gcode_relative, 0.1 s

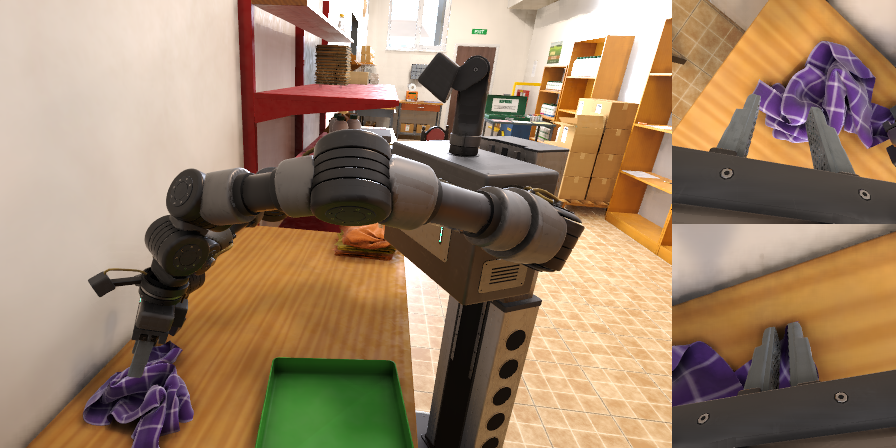R 737 -115 816, 41 -25 -88, -53 -85 -1, 10. L 722 126 966, 36 -4 -93, -4 -100 2, 44. Base. Camera 625 725 1414, -34 -87 -36, -94 35 4

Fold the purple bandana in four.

T1 G91 G1 X0.0 Y0.0 Z0.0 A-0.1 B0.2 C0.0 S12.9
